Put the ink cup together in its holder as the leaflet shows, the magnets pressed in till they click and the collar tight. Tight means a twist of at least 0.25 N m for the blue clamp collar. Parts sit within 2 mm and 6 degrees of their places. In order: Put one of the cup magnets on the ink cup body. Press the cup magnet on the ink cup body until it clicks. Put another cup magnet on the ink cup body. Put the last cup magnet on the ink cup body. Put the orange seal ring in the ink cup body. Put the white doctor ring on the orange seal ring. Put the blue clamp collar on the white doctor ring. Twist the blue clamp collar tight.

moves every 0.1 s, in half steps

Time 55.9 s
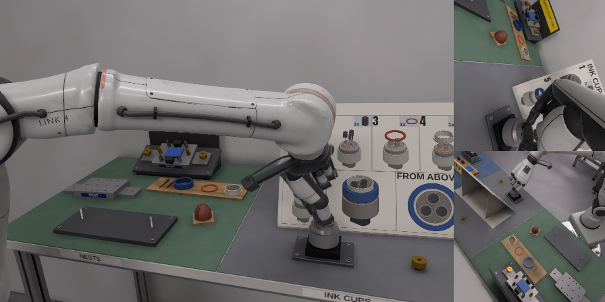C519 R539594417541591508481500598000t525551655i526577657m509564589r485561579l469560572e423522357

R500500503
R500502503
R502502501
R500504500
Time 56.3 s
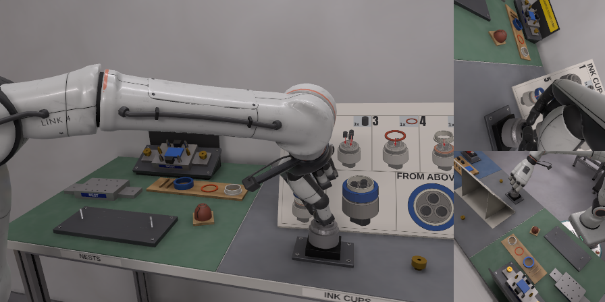C519 R539594418542591508482500598000t525551655i526577657m509564589r485561579l469560572e424522357

R498506499t500508497i501492496
R497506497t501510496i502490495
R497508497t501511495i502489494
R498498499t502512494i503488493
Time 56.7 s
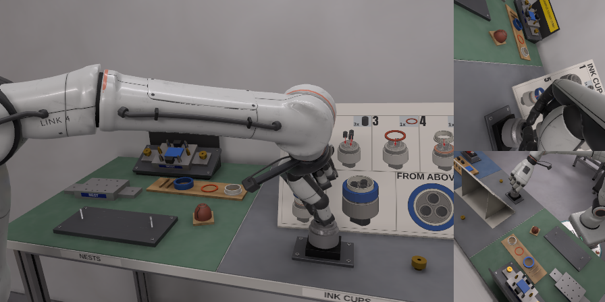C519 R539594418542590508482500598000t524551655i526577657m509564589r485561579l469560572e423522357

hold
Ri502488493
hold
R498500499
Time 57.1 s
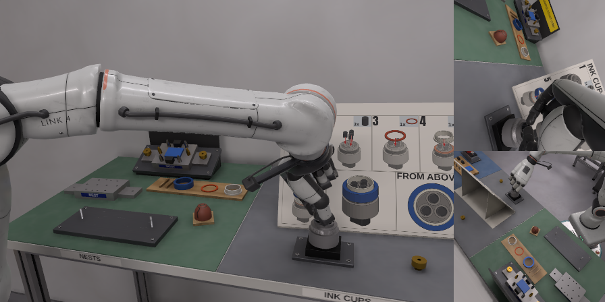C519 R539594418542591508482500598000t524551655i526577657m509564589r485561579l469560572e423522357

hold
R498498499t502508496i502491495m500500499r500501499l500500499
R498494499t501507497i501493496
R497488497l501500500
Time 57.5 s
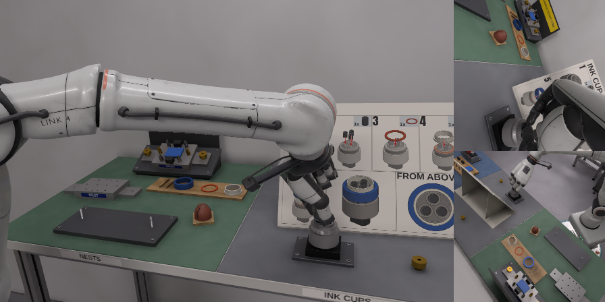C519 R539594417542591508481500598000t525551655i526577657m509564588r485561579l468560572e423522357

R495482496m500500501
R495484496
R495490493
R495494493
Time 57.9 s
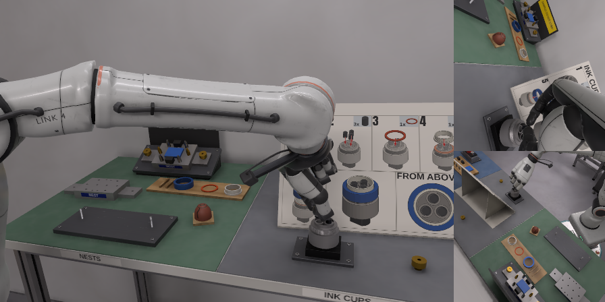C519 R538591417542591508481500598000t524551655i526577657m509564589r486562579l469560572e422522357

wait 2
R498500499
hold
R497500500
R500504503
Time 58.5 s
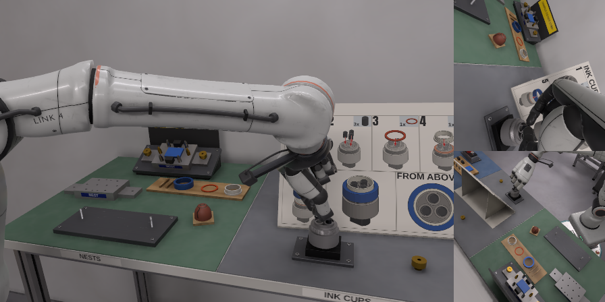C519 R538591416542591508482500598000t524551655i526578657m509564589r486562579l469560572e422522357

R502508504502498501500
R502510501
R500506500500500500500
R499504502
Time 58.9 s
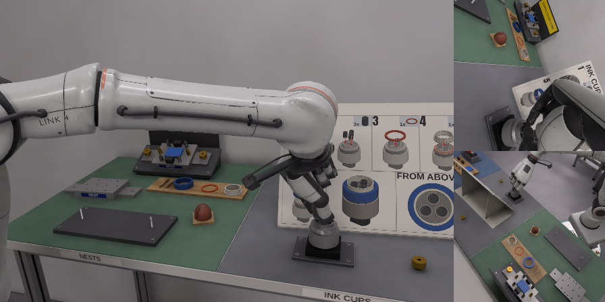C519 R538593417541591508481500598000t524551655i526577657m509564589r486562579l469560572e423522357

R500502503
R502502501
R502502501
R502502501
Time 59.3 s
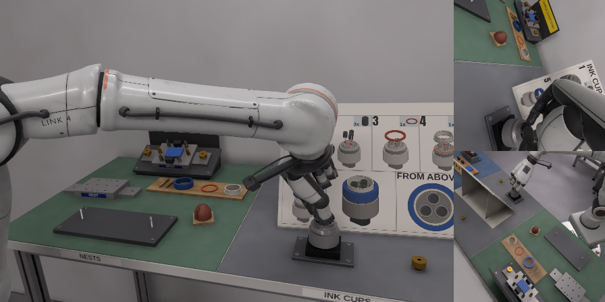C519 R539594417541591508481500598000t524551655i526577657m509564589r486562579l469560572e424523357

R502502501
R500502500
R498504499
R497506497t501508497i501492496
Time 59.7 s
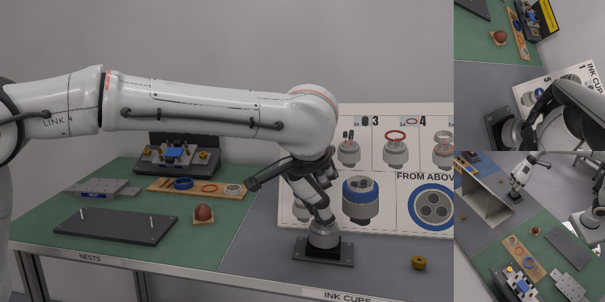C519 R539594418541591508481500598000t524551655i526578657m509564589r486562579l469560572e424523357

R497508497t502509496i502490495
R500498500t502511495i502489494
R500498500
hold
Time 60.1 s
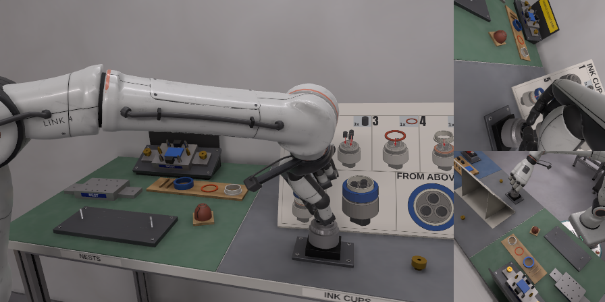C519 R539594418541591508481500598000t524551655i526577657m509564589r486562579l469560572e424523357

hold
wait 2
R497494497t502509496i502490495m500500499
R497490497t501506497i501493496
R495484496
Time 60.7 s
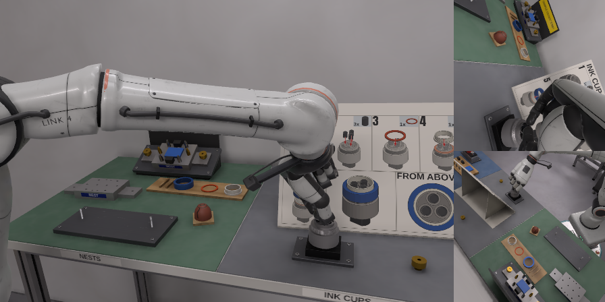C519 R539594417541591508481500598000t525551655i526577657m509564588r486562579l469560572e424523357

R494482495t501507497
R492486494m500500501
R492494494
hold
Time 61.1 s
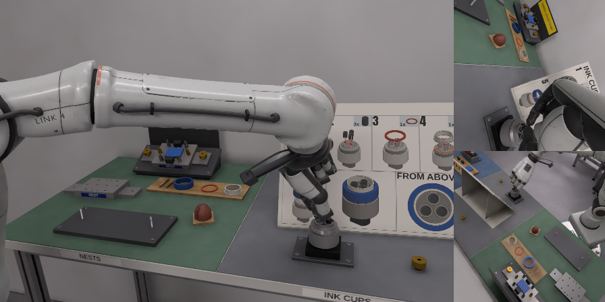C519 R538591416541591508481500598000t524551655i526577657m509564589r486562579l469560572e422522357

R497498497
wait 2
R500500500
R500504500498502499500
R502508501
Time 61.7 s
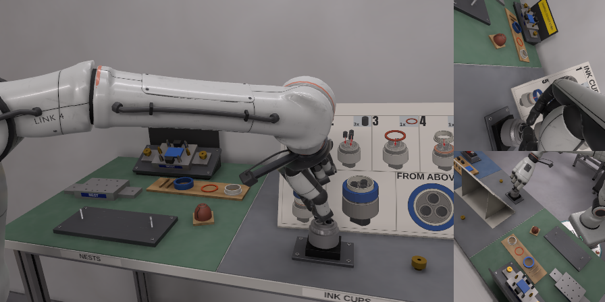C519 R538591416541591508481500598000t524551655i526577657m509564589r486562579l469560572e422522357

R500508503
R500508500
R500506500
R500504500
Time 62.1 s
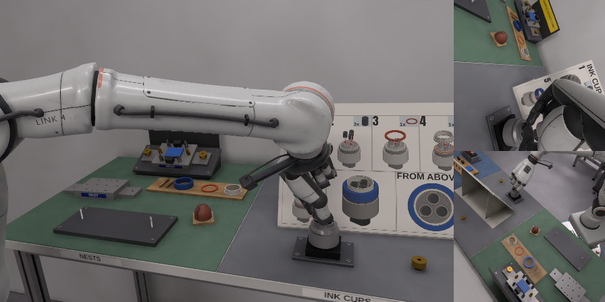C519 R538594417542591507482501598000t524551655i526577657m509564589r486562579l469560572e422522357

R500502503
R500500503
R502500501
R502500501
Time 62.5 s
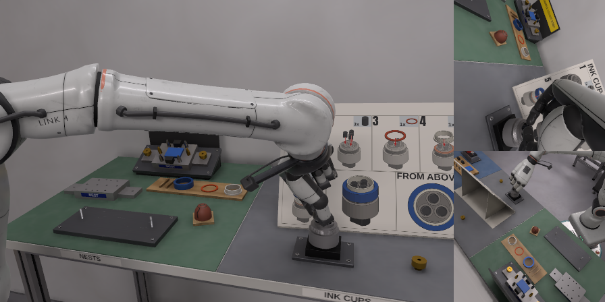C519 R539594417542591507482501598000t524551655i526577657m509564589r486562579l469560572e423522357

R502502501
R498504499
R497506497
R497508497t502509496i502491495
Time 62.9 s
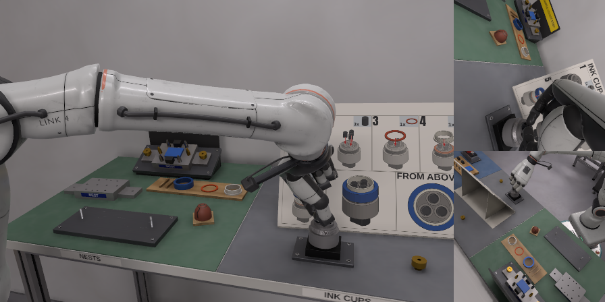C519 R539594417542591507482500598000t524551655i526578657m509564589r486562579l469560572e423522357

R498510499t502510496i502490495
R498498499t502511495i502488493
hold
hold
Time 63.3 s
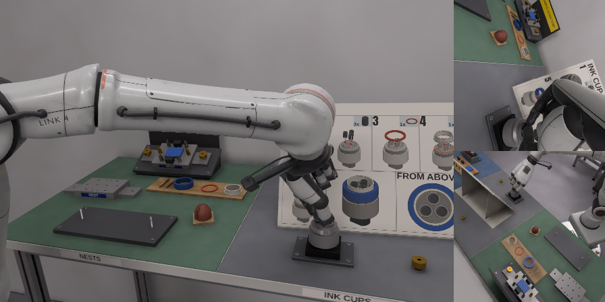C519 R539594417542591507482501598000t524551655i526577657m509564589r486562579l469560572e423522357

hold
hold
hold
R498496499t501507497i501493496m500500499
R498492499
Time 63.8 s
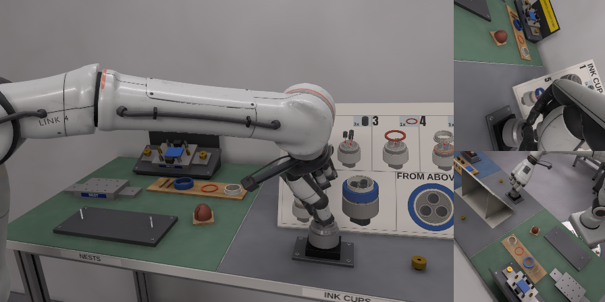C519 R539594417542591507482501598000t524551655i526577657m509564588r486562579l469560572e423522357

R498486499
R497482497m500500501
R495486496
R494492495
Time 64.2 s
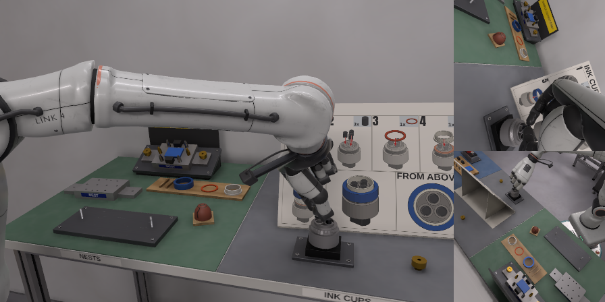C519 R538591417542591507482501598000t524551655i526577657m509564589r486562579l469560572e422522357

hold
hold
hold
R498502499502500501500
R499504502
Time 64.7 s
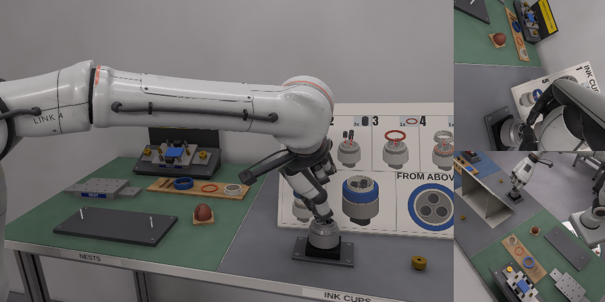C519 R538591416541591508482500598000t524551655i526577657m509564589r486562579l469560572e422522357

R499508502
R499508502501498498500
R499508502
R502504501
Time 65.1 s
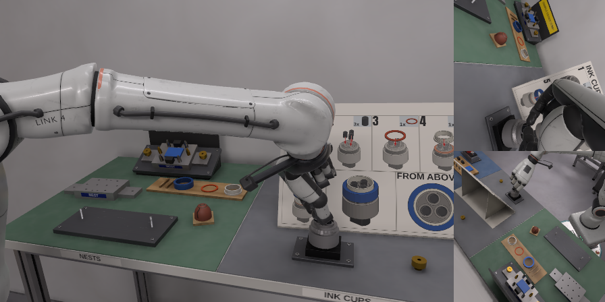C519 R538593417542591509481499598000t524551655i526577657m509564589r486562579l469560572e422522357

R502502501
R502500501
R500500503
R500502503
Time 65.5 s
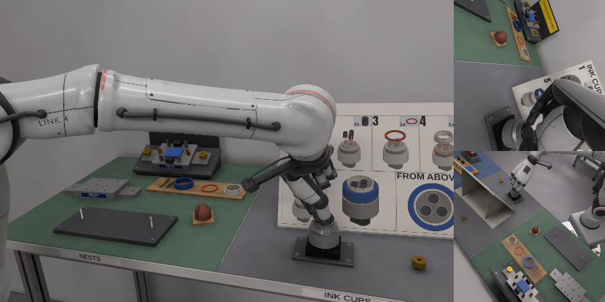C519 R538594418542591509481499598000t524551655i526577657m509564589r486562579l469560572e423522357

R502502501
R500502500
R498504499
R497506497t502508497i502491496
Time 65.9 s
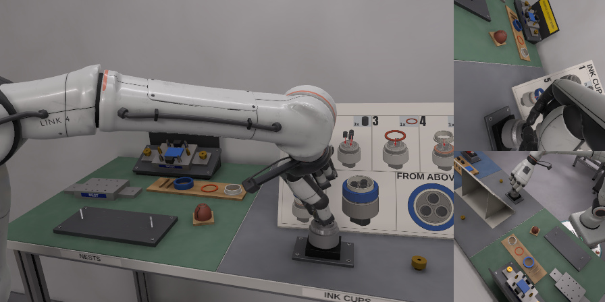C519 R539594418542590509481499598000t524551655i526578657m509564589r486562579l469560572e423522357

R497508497t502509497i502490495
R498498499t502511496i502489494
Rt502512495i502488493
hold
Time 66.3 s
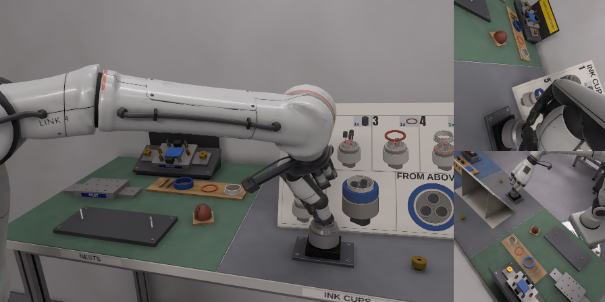C519 R539594418542590509481499598000t524552655i526578657m509564589r486562579l469560572e423522357

hold
hold
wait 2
R498496499t502507497i502492496m500500499
R498490499t502506497
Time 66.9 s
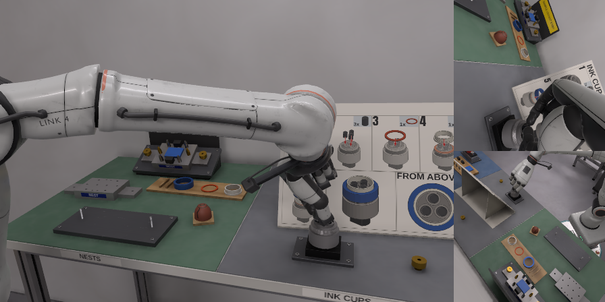C519 R539594418542591509481499598000t524551655i526578657m509564589r486562579l469560572e423522357

R497484497
R497482495i501493496
R495488493499502502500
R494494492
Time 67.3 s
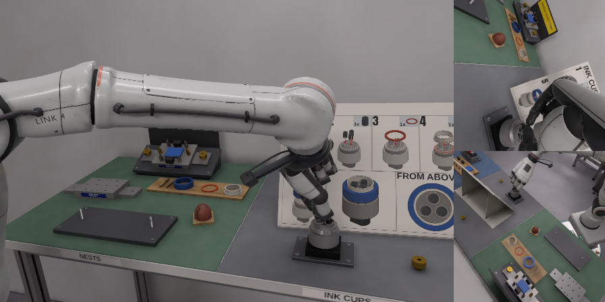C519 R538591417541591508482500598000t525551655i527577657m509564588r486562579l469560572e422522357

hold
hold
hold
hold
R503502500498500499500
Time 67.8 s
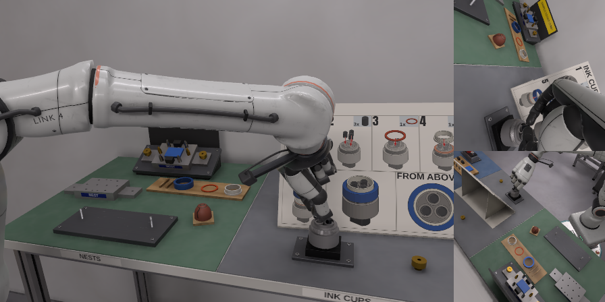C519 R538591416541591508482500598000t525551655i526577657m509564588r486562579l469560572e422522357

R504506501
R504508501
R502506501
R500506500
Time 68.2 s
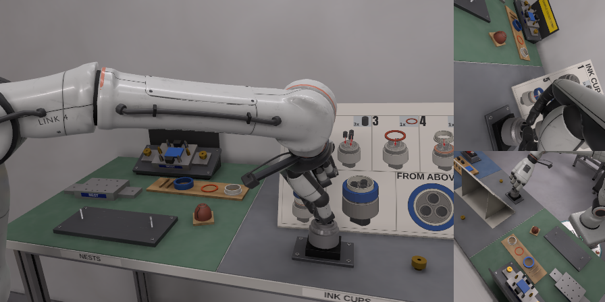C519 R539593417541591507482500598000t525551655i526577657m509564588r486562579l469560572e423522357

R500504500
R502502501
R502500501
R502502501
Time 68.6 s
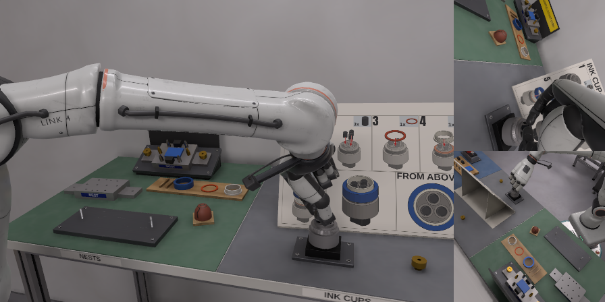C519 R539594417541591507482501598000t525551655i526577657m509564588r486562579l469560572e423522357

R502502501
R499502502
R497502500
R497504497
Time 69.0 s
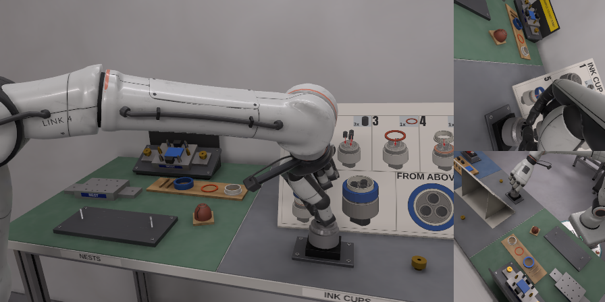C519 R539595417541591507482501598000t525551655i526577657m509564588r486562579l469560572e424523357

R497504497
R498504499
R498504499
R498504499
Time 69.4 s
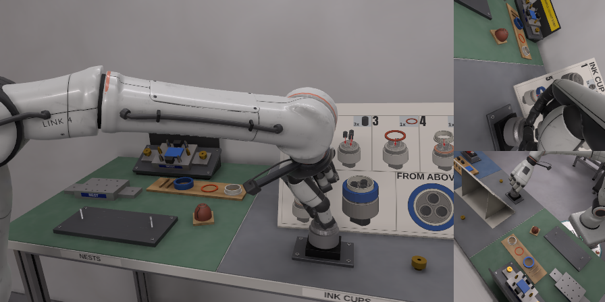C519 R539596417541591507482501598000t525551655i526577657m509564588r486562579l469560572e424523357

R498502499
R498504499t501507497i501492495m500500501
R498504499500498500500t501509497i501491495
Rt502510496i502490494
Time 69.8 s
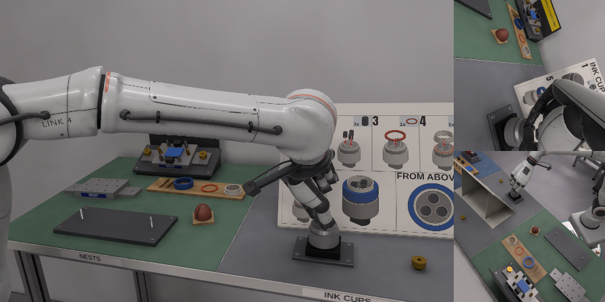C519 R539596417542591508481500598000t525551655i526577657m509564589r486562579l469560572e424523357

Rt502511495i502488493
Rt502513494i503487492
Rt502514494i503486492
Rt502513494i503487492
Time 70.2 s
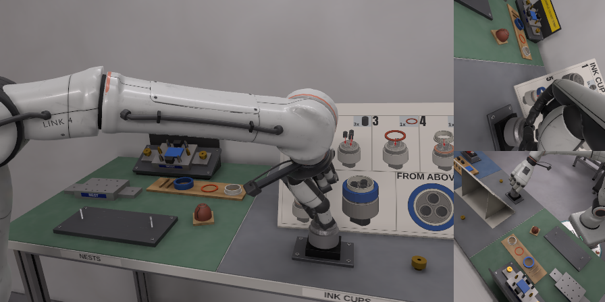C519 R539596417542591508481500598000t525551655i527577657m509564589r486562579l469560572e424523357

Rt501506497i501493496
R498500499t499500500i499500500l500500501
Rt499499500i499501500l500500501
Rt500498500i499502500l501500500
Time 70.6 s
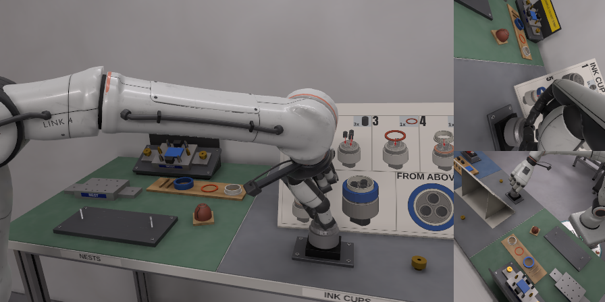C519 R539596417541591508481500598000t524551655i526578657m509564589r486562579l468560572e424523357

Rt500497500i499503500l501500500
R498498499t500496500i499504500
R498492499t500492500i499512500m500498507r500499502l500500503
R499486502500502500500t500487501i498519499m500499508r500497509l501497507
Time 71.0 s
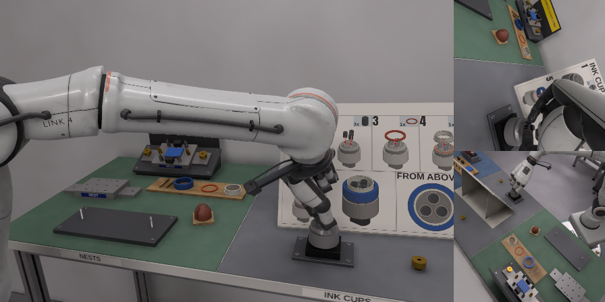C519 R539595417541591507481501598010t524544655i525588657m509563593r486561581l468559574e424523357

R495470506502506501500t499485503i498518499m500500508r500498506l501496509
R490454512502510504500t498488504i498511501m499500508r500498509l501498504
R480444522501514508500t499495500i499504502m499499507r500498507l501500502
R468440533504520511500m500499505r500498505l501500502
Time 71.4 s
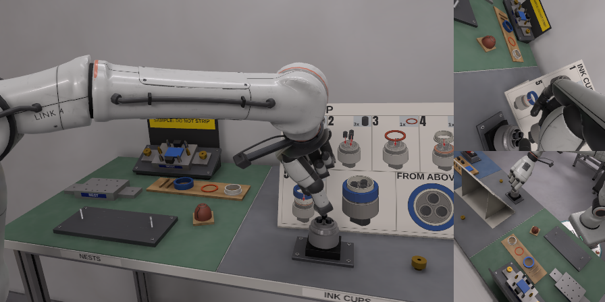C519 R536586421537593505490499599030t523530657i523602658m509562603r486557592l469556581e421522357

R455448546506526512500r500500503
R445460555507528513500m500500501l500500502
R434474562510530516500m500500501l500500502
R429482566511530514500
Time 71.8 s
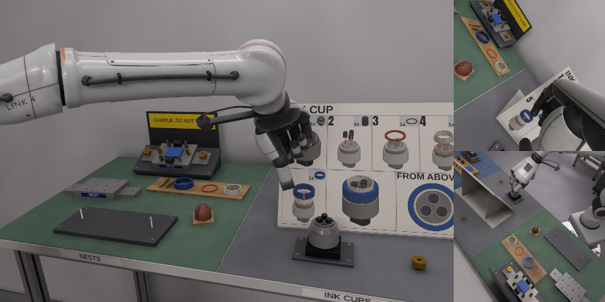C519 R523579433527596503513493599030t523530656i523602658m509562605r486557594l469556583e413520357

R429488566513528513500l501499501
R426494566514528514500l501499501
R425496568514530514500
R427496567514530511500
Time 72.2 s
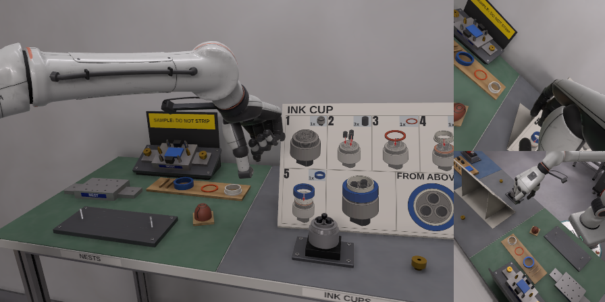C519 R507578448518598506536488592030t523531656i523602658m509562605r486557594l470555584e403519354

R430498567515530510500
R432498568515530510500
R438498570516528508500
R444498573516528508500
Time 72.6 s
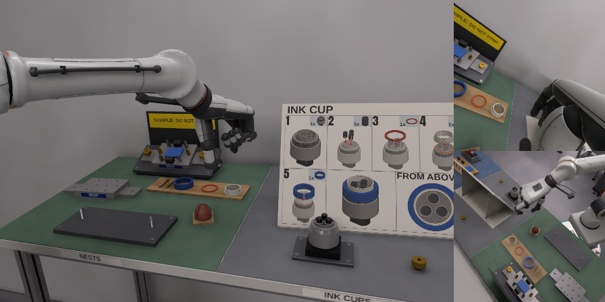C519 R493578464514598513557482580030t523531656i523602658m509562605r486557594l470555584e399519350

R455500571514528509500
R462504575512528507500
R468510574513528506500
R474520574513530506500
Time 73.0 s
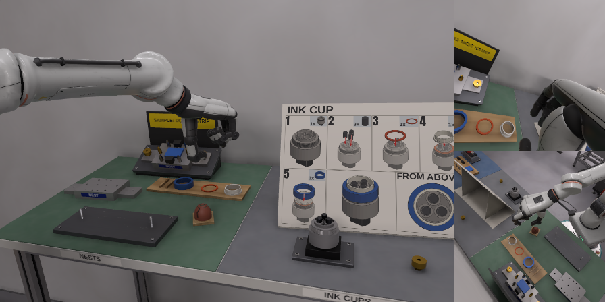C519 R485579478512598518572479566030t523531656i523602658m509562605r486557594l470555584e401519354

R477532569513530506500
R478548562515530504500
R477558551516530503500
R478562539516528503500
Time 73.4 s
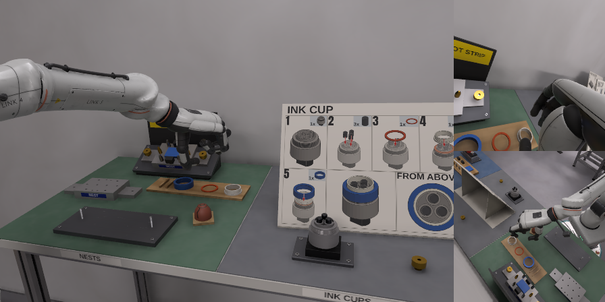C519 R480590493514596525587476543030t523531656i523602658m509562605r486557594l470555584e405520363

R482556529514524501500
R486544517510518500500
R491526511506510499500
R496512502
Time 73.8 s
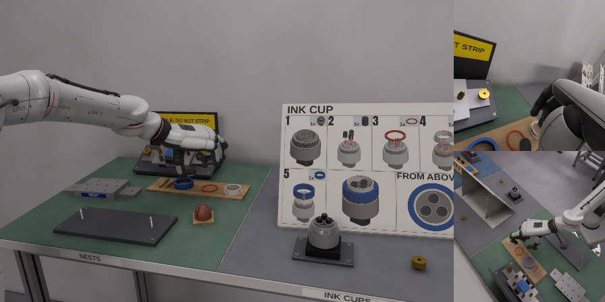C519 R478599498517594529591474531030t523531656i523602658m509562605r486557594l470555584e406521369

R498502499502502501500
hold
hold
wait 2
R503498497
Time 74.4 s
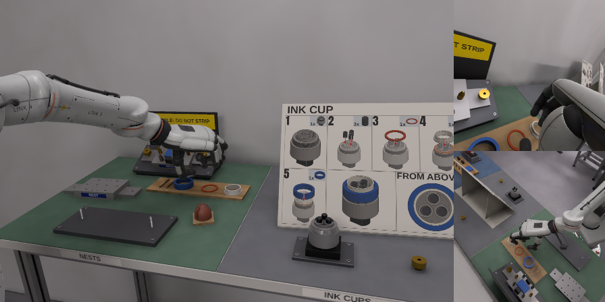C519 R477599498517594529592474531030t523531656i523602658m509562605r486557594l470555584e406521369

R504498495
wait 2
R500498497
hold
R500500497499500502500
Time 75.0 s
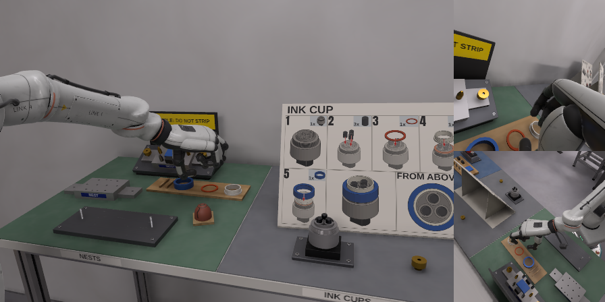C519 R478599497516594529592474531030t523531656i523602658m509562605r486557594l470555584e406521369

R501504498497498503500
R503514503495498506500
R505522504491498511500
R508530506490498515500
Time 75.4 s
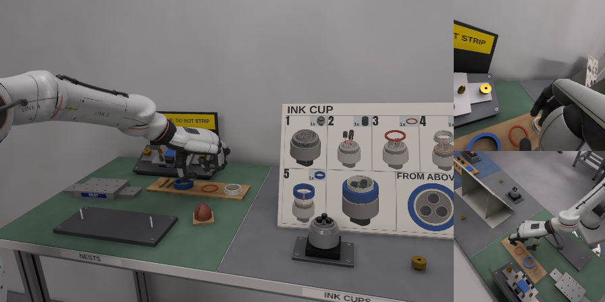C519 R478603498510596524593482533030t523531656i523602658m509562605r486557594l470555584e407522372

R508534509489496517500
R506536508489496517500
R505532507490496515500
R503524505493498512500
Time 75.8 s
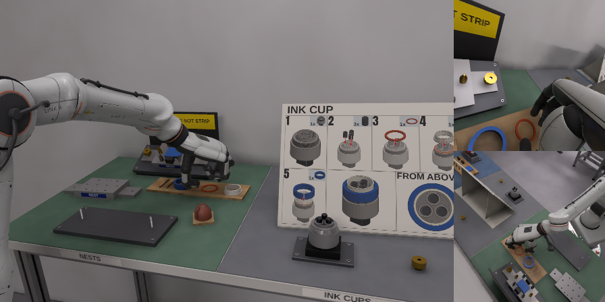C519 R479610500499598517593495537030t523531656i523602658m509562605r486557594l470555584e412524379

R503514503494498508500
R503506500496498505500
hold
R500500497
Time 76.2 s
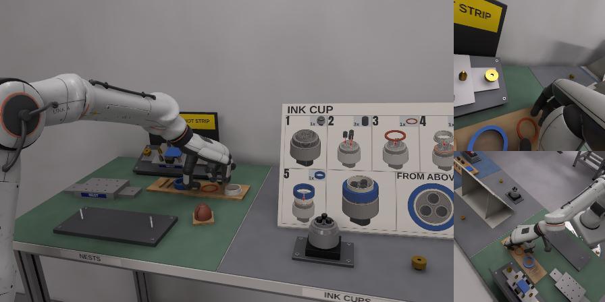C519 R479613500494599514593500538030t523531656i523602658m509562605r486557594l470555584e413525382

hold
hold
R500502497t500502500i500498500
R500508497502502501500t500504499i500496499m500500497r500500497l500501498
R500508497t500501500i500499500m499500500r500500499l500501500
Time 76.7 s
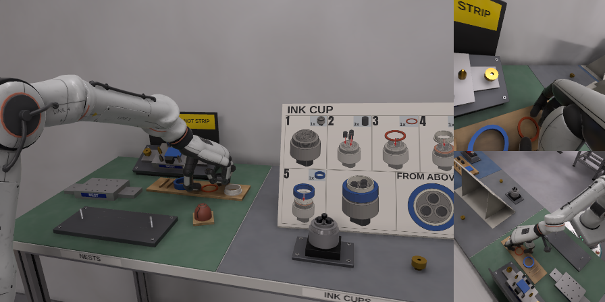C519 R479614500494599514593501537026t523533656i523600658m509562604r486557592l469556583e413526382

R500504497t500502499i500498499m500500499r500500499l501500499
R500502497t500504499i500497499m500500495r500500496l501501496
R500504497m501500495l501501496
Rt501506498i501494498m500500495r500500496l501501496
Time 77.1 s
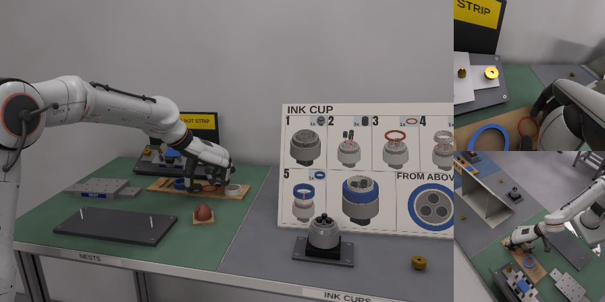C519 R479615500494599515593500537023t523535655i524598657m509562600r486557589l470557580e414526382

Rt501501499i500499499m500500496r500501496l501501497
Ri500501500l500500498
Rt499495501i499505501m500500502r500501501l500499502
Rt500500501i500500501m500500505r500500504l500499504
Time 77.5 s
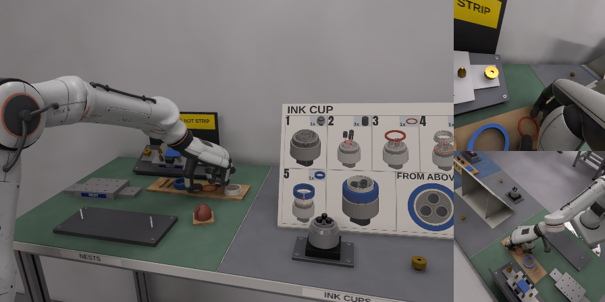C519 R479615500494599515593500537023t523536654i524598656m509562598r486558587l470556579e414526382

R501500498i500499500m500500504
Rt500502500i500498500m500500501r500500501l500500501
R500502497
Rt500502500m500500499l501500499
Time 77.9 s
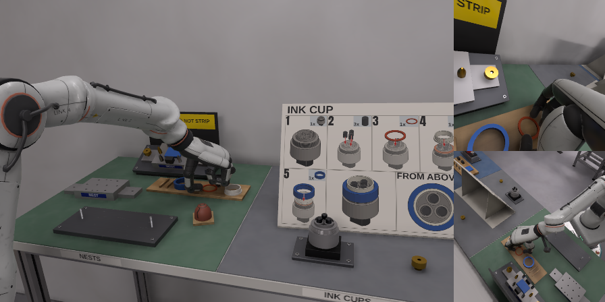C519 R479615500494599515593500537021t524537654i524596656m509562600r486558589l469556581e414526382

R500500497
hold
hold
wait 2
R500494497
